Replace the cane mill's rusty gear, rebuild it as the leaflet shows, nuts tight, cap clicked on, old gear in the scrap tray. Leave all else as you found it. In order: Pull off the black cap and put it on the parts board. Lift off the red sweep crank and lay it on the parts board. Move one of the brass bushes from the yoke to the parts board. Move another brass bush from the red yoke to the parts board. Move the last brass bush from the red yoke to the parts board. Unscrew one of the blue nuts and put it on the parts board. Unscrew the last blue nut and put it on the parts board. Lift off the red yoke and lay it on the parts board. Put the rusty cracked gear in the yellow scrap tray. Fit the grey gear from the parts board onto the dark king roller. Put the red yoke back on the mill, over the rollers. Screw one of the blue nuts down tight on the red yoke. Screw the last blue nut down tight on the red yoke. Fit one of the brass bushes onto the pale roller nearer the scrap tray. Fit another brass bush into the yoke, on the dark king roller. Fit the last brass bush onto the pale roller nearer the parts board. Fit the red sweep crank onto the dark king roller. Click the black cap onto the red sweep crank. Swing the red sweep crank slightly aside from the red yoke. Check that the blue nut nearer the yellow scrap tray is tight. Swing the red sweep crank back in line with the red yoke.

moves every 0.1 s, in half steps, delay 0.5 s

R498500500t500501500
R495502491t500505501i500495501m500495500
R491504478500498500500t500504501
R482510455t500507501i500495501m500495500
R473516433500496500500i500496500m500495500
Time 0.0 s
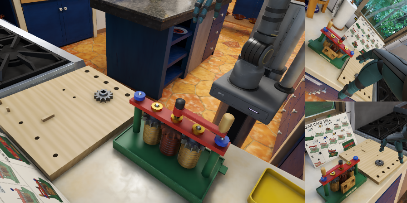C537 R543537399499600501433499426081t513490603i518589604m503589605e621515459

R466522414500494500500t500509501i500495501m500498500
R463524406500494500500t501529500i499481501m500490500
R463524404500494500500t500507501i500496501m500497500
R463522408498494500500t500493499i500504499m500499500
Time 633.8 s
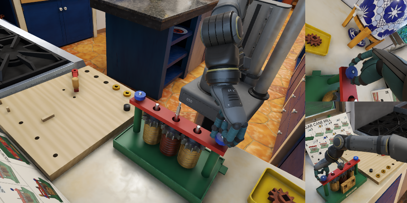C537 R545578325499600499522500402008t501525605i524553606m505538559e567520420

Rt504499500i498500500
Rt502497500i499503500
Rt502495500i500504500
Rt499497499i502503499
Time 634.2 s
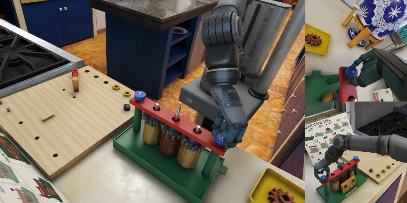C537 R545578325499600499522500402013t508521605i517556606m505538559e567520420

Rt492499500i508501500
Rt486503500i513497500
Rt485506500i514494500
Rt491508500i508493500
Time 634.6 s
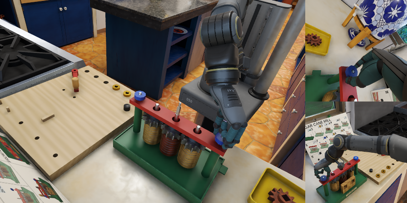C537 R545578325499600499522500402016t513519605i512558606m505538559e567520420

Rt500510500i500491499
Rt507513499i494488497
Rt510513498i493487496
Rt510507499i494490497
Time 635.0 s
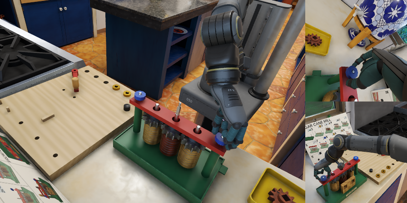C537 R545578325499600499522500402020t506516605i520560605m505538559e567520420

Ri494490497
Rt510507499i493490497
Rt511508498i493490496
Ri493490496
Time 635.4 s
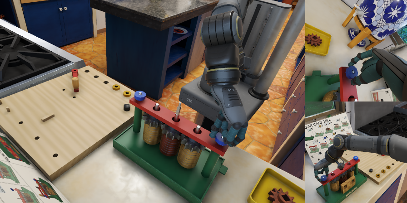C537 R545578325499600499522500402007t500526605i527552605m505538559e567520420

R498500502t511510497i493489496
Rt510511497
Rt509512496i496488496
Rt507513496
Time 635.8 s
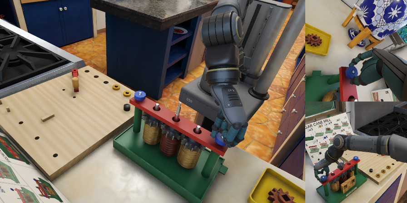C537 R545578325499600499522500402009t503524605i524553606m505538559e567520420

Rt503498500i498502500
Rt501495500i499505500
Rt499496500
Rt494498500i505502500
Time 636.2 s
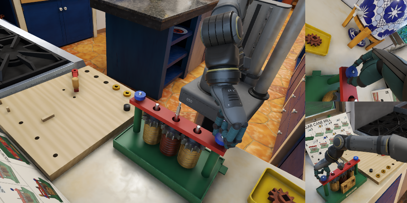C537 R545578325499600499522500403014t510520605i516556606m505538559e567520420

Rt488501500i511498500
Rt485505500i515495500
Rt488507499i511493499
Rt496509500i503492499
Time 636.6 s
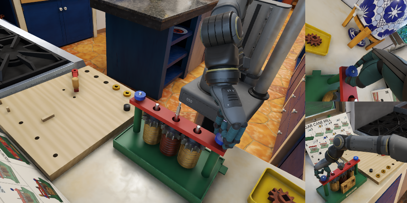C537 R545578325499600499522500402017t514518605i512558606m505538559e567520420

Rt505512500i496489498
Rt509513499i493487497
Rt510508499i494489497
Rt510507499i494490497
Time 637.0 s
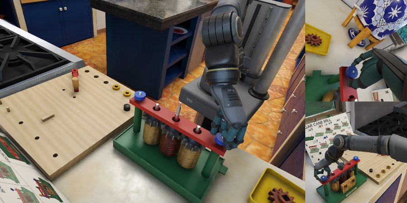C537 R545578325499600499522500402018t503517605i523558606m505538559e567520420

Ri494490496
Rt511508498i493490496
Rt511509498i493490496
Rt512510497i493490496
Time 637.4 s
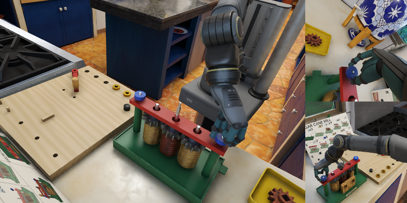C537 R545578325499600499522500402007t500526605i526552605m505538559e567520420

Rt511511497i494489496
Rt510512496i495488496
Rt509513496
Rt504499500i498501500
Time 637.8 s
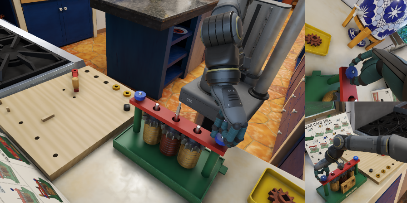C537 R545578325499600499522500402009t502523605i523553606m505538559e567520420

Rt502496500i499504500
Rt501496500i500504500
Rt497497500i503503500
Rt490500500i509500500
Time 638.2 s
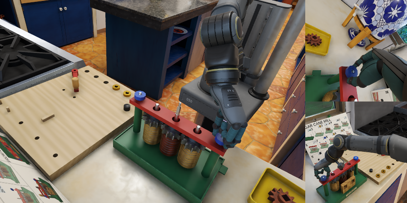C537 R545578325499600499522500402014t510520605i514556605m505538559e567520420

Rt485504500i513496500
Rt486506500i513494500
Rt493508499i507493499
Rt502511499i499490498
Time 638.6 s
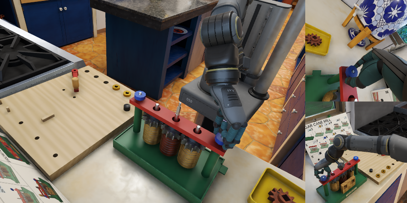C537 R545578325499600499522500402019t514517605i512559605m505538559e567520420

Rt508513499i494487497
Rt511509500i493489497
hold
Rt510507499i494490496
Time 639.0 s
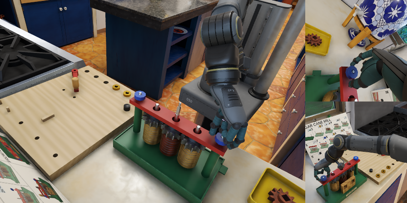C537 R545578325499600499522500402016t500518605i525557606m505538559e567520420

Rt510508498i494490496
Rt511508498i493490496
Rt511509497i493490496
Rt511510497i493489496
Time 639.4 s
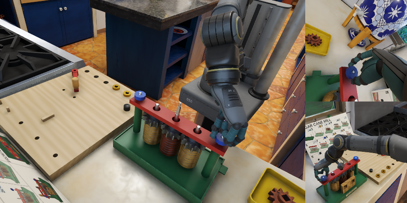C537 R545578325499600499522500402006t500526604i526552605m505538559e567520420

Rt510511497i494488496
hold
Rt504500500i497500500
Rt502498500i499502500
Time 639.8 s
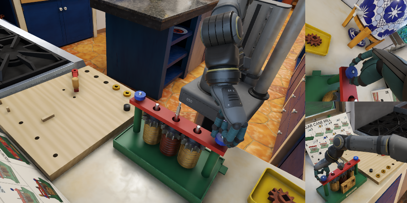C537 R545578325499600499522500403010t504523605i523554605m505538559e567520420

Rt501496500i499504500
Rt499496499i501503499
Rt493498500i506501500
Rt487502500i512498500
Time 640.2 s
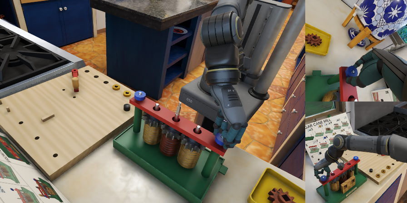C537 R545578325499600499522500402014t512520605i513556605m505538559e567520420

Rt485506500i514494500
Rt490508500i510493500
Rt498510500i502491499
Rt506512499i495488498
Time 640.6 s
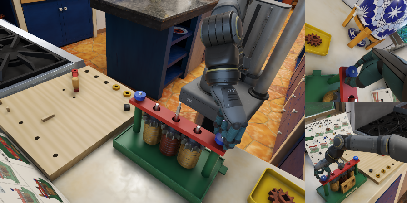C537 R545578325499600499522500402019t514517605i512560605m505538559e567520420

Rt509513498i493487496
Rt510507499i494490497
Ri494490496
Rt510507499i493491496
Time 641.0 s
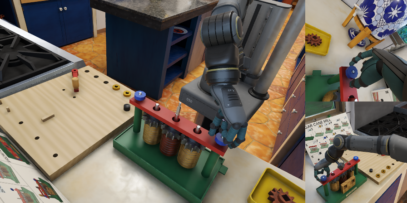C537 R545578325499600499522500402014t499520605i527555605m505538559e567520420

Rt511508498i493491496
R498500502t511509497i492490496
Rt511510497i493490496
Rt511511497i494489496
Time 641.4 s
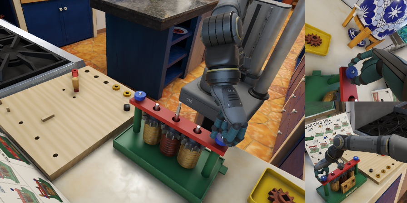C537 R545578325499600499522500402006t500526605i526551605m505538559e567520420

Rt510512497
Ri498488497
Rt503499500i498501500
Rt501496500i498504500
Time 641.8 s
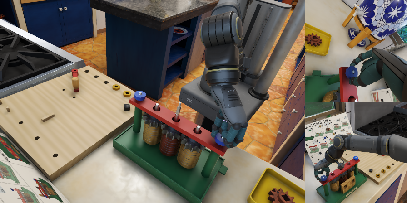C537 R545578325499600499522500403011t505522605i521554605m505538559e567520420

Ri499504500
Rt496498500i504503500
Rt489501500i510499500
Rt485504500i514495500
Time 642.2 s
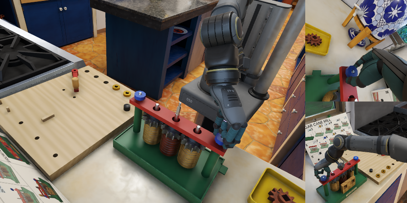C537 R545578325499600499522500402015t513520605i514556605m505538559e567520420

Rt486506499i512494499
Rt495508499i505492499
Rt504511499i498490498
Rt509513499i493487497
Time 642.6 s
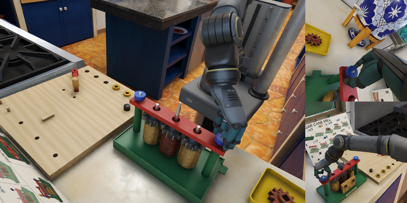C537 R545578325499600499522500402020t513516605i513560605m505538559e567520420

Rt510509500
hold
Rt510507499i494490496
Rt510508498i493490496
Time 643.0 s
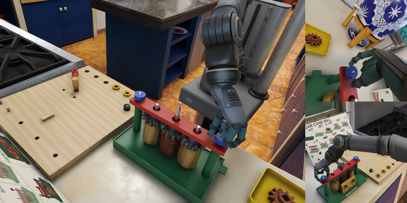C537 R545578325499600499522500402012t498521604i527554605m505538559e567520420

R500500502t511508498i493490496
Rt511509497i493489496
Rt511510497i494489496
Rt511511497i495488496
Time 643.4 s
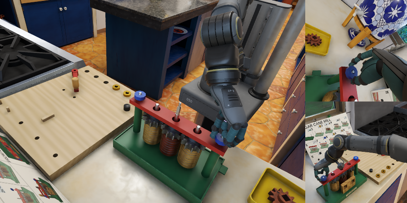C537 R545578325499600499522500402007t501525605i525553605m505538559e567520420

hold
Rt505499500i498500500
Rt503496500i499503500
Rt502495500i499504500
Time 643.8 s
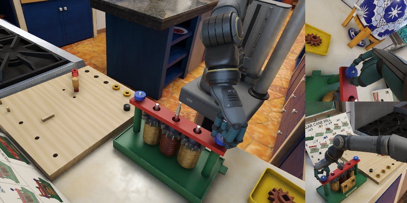C537 R545578325499600499522500402011t505523605i519555606m505538559e567520420

Rt499496500i502503500
Rt492499500i508501500
Rt486503500i513497500
Rt485506500i513494500
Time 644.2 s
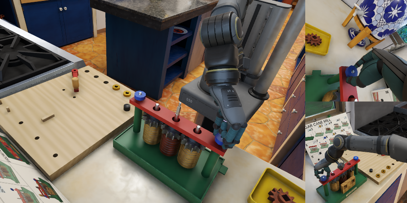C537 R545578325499600499522500402014t512520605i513556605m505538559e567520420

Rt491508499i508493499
Rt500510499i500490498
Rt508513499i495488497
Rt509513499i493487497
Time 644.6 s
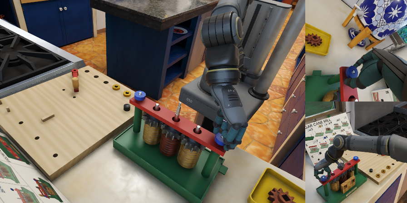C537 R545578325499600499522500402021t511516605i515560605m505538559e567520420

Rt510507500i494490498
Rt510507499i494491497
Rt511507499i494491496
Rt511508498i493490496
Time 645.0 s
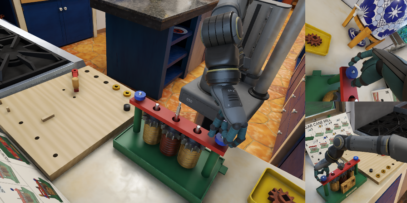C537 R545578325499600499522500402009t498523604i527553605m505538559e567520420

Rt511509498i493490496
Rt511510497i493489496
Rt510511497i494489496
Rt509512496
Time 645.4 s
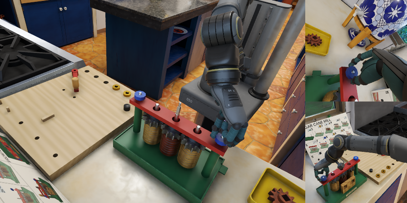C537 R545578325499600499522500402008t502525605i525552606m505538559e567520420

Rt508513496
Rt503498500i499502500
Rt502495500i499505500
Rt499496500
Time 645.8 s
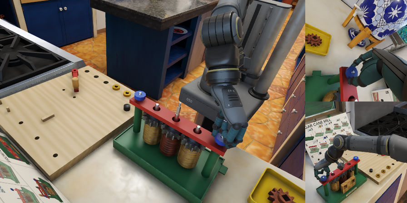C537 R545578325499600499522500403013t507521605i518555606m505538559e567520420

Rt494498500i505502500
Rt487501500i511498500
Rt484505500i514495500
Rt489507500i511493500
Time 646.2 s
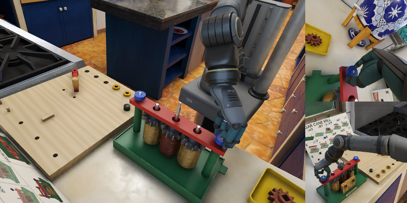C537 R545578325499600499522500402015t514520605i513556605m505538559e567520420

Rt497509500i504492499
Rt505512499i496489497
Rt509513498i493487496
Rt510508499i494490497
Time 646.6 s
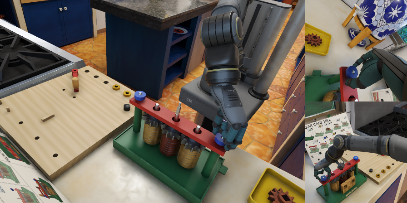C537 R545578325499600499522500402020t508516605i518560606m505538559e567520420

Ri494490497
Rt510507499
Rt510508498i493490496
Rt511509498i493490496
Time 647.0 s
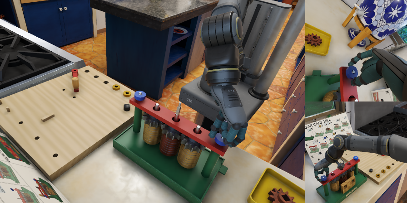C537 R545578325499600499522500402008t500525605i527552605m505538559e567520420

Rt512510497i493490496
Ri494489496
Rt510512496i495488496
Rt509513496
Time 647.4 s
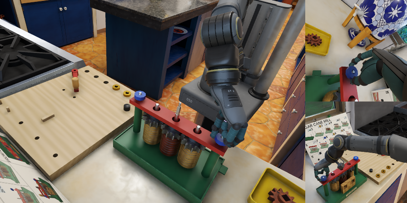C537 R545578325499600499522500402009t502524605i525552605m505538559e567520420

Rt504500500i497501500
Rt503497500i499504500
Rt501496500i499505500
Rt497497500i503503500
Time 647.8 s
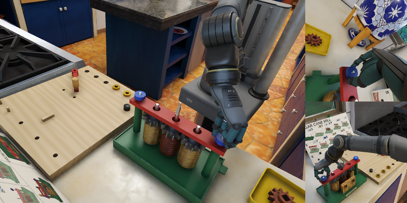C537 R545578325499600499522500403014t508520605i517555605m505538559e567520420

Rt490500500i509500500
Rt485504500i513496500
Rt486507500i513494500
Rt493508499i507492499
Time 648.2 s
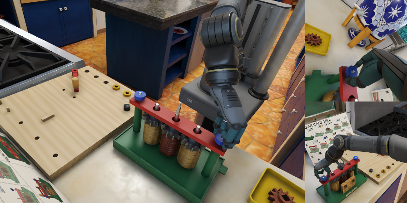C537 R545578325499600499522500402017t513518605i512558605m505538559e567520420

Rt502511499i499490498
Rt508513499i494487497
Rt511509500i493489497
hold
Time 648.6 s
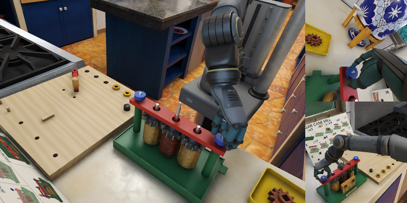C537 R545578325499600499522500402019t505516605i521559606m505538559e567520420

Rt510507499i493490497
Rt510508498i493490496
Rt510509498i493490496
Rt511510497i494490496
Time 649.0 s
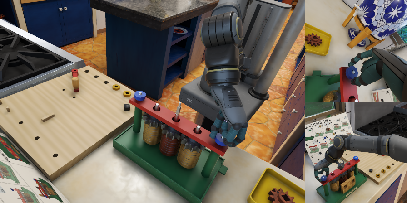C537 R545578325499600499522500402007t500526604i527552605m505538559e567520420

Rt510511497i494489496
Rt510512496i495488496
Rt509512496
Rt504500500i497500500
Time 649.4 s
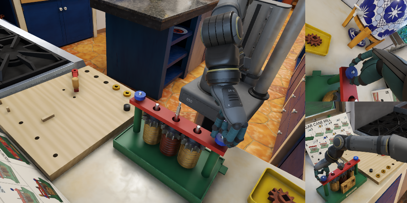C537 R545578325499600499522500403010t503523605i523553606m505538559e567520420

Rt502498500i499502500
Rt501496500i499504500
Rt499496499i501503499
Rt493498500i506501500
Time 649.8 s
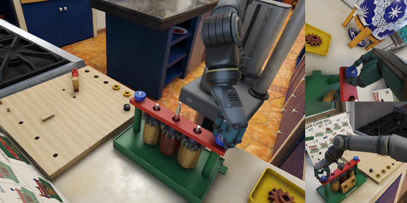C537 R545578325499600499522500403014t510521605i515556606m505538559e567520420

Rt487502500i512498500
Rt485506500i514495500
Rt490508500i510493500
Rt498510500i502491499
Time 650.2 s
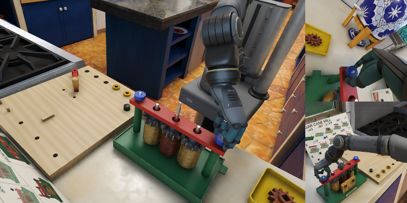C537 R545578325499600499522500402018t514518605i512558606m505538559e567520420

Rt506512499i495488497
Rt509513498i493487496
Rt510508499i494490497
Ri494491497
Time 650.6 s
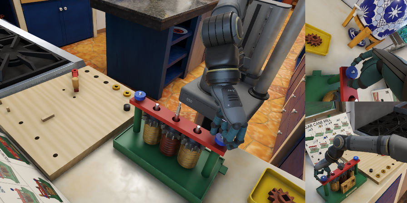C537 R545578325499600499522500402018t502518605i524558605m505538559e567520420

Rt510507499i493491497
Rt511508498i493491496
R498500502t511509498i493490496
Rt511510497i493490496
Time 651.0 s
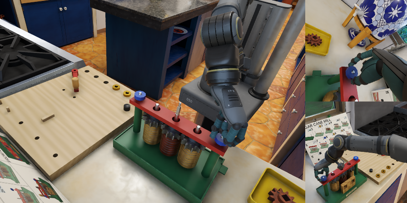C537 R545578325499600499522500402006t500526605i526551605m505538559e567520420

Rt511511497i494489496
Rt510512496
hold
Rt503499500i498501500
